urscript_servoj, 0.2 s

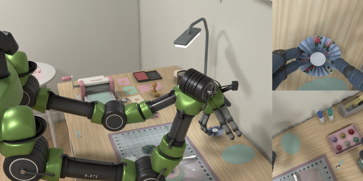R joints 12 67 95 46 -110 125, 724 -267 321, 57 -5 -82, -32 -93 -17, 126, tips 0 -75 146, 12 74 147, -12 74 147. L joints -13 64 51 -12 -68 -161, 848 64 53, 15 -4 -99, 99 8 14, 54, tips 0 35 145, 12 -36 147, -12 -36 147. Torso joints 307. Camera 156 -1222 993, 23 86 -46, 96 -28 -3
servoj([0.2025, 1.1755, 1.6623, 0.8064, -1.9155, 2.1892]) # right
rq_move(0) # right
set_thumb([0.000, -0.075, 0.146]) # right
set_index([0.012, 0.074, 0.147]) # right
set_middle([-0.012, 0.074, 0.147]) # right
servoj([-0.2289, 1.1112, 0.8951, -0.2123, -1.1852, -2.8180]) # left
rq_move(146) # left
set_thumb([0.000, 0.035, 0.145]) # left
set_index([0.012, -0.036, 0.147]) # left
set_middle([-0.012, -0.036, 0.147]) # left
set_torso([0.307])

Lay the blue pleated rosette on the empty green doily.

servoj([-0.2875, 1.1098, 0.8645, -0.1854, -1.0469, -2.8425]) # left
rq_move(176) # left
set_thumb([0.000, 0.023, 0.143]) # left
set_index([0.012, -0.026, 0.145]) # left
set_middle([-0.012, -0.025, 0.145]) # left
